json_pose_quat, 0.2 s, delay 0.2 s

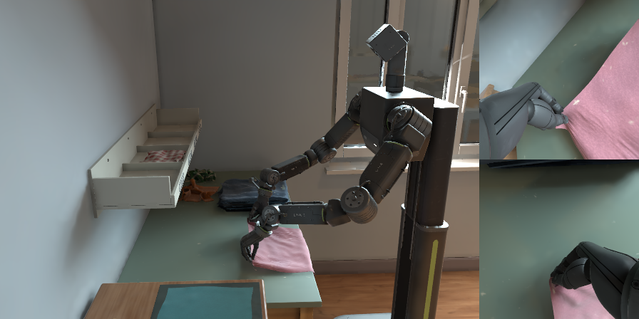R 573 -147 60, 66 60 -45, -33 -30 -89, 0, tips 10 35 105, 16 38 104, 3 39 106, -11 38 102, -23 40 92. L 588 155 56, -5 1 -100, -98 21 6, 0, tips 13 -34 105, 17 -42 105, 3 -40 106, -11 -38 103, -24 -39 92. Base. Camera 654 1504 867, -2 -95 -31, -100 3 -2
{"right": {"position": [0.573, -0.147, 0.060], "rotation": [0.480, -0.780, 0.343, -0.210], "gripper": 0.000, "thumb": [0.010, 0.035, 0.105], "index": [0.016, 0.038, 0.104], "middle": [0.003, 0.039, 0.106], "ring": [-0.011, 0.038, 0.102], "little": [-0.023, 0.040, 0.092]}, "left": {"position": [0.588, 0.155, 0.056], "rotation": [0.018, 0.627, -0.779, -0.021], "gripper": 0.000, "thumb": [0.013, -0.034, 0.105], "index": [0.017, -0.042, 0.105], "middle": [0.003, -0.040, 0.106], "ring": [-0.011, -0.038, 0.103], "little": [-0.024, -0.039, 0.092]}, "base": [0.000, 0.000, 0.000]}

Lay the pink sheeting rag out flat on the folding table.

{"right": {"thumb": [0.014, 0.050, 0.099], "index": [0.016, 0.032, 0.101], "middle": [0.004, 0.034, 0.103], "ring": [-0.011, 0.039, 0.102]}, "left": {"position": [0.587, 0.155, 0.057], "thumb": [0.014, -0.051, 0.099], "index": [0.016, -0.032, 0.102], "middle": [0.004, -0.034, 0.103], "little": [-0.023, -0.040, 0.092]}, "base": [0.085, -0.004, 0.000]}
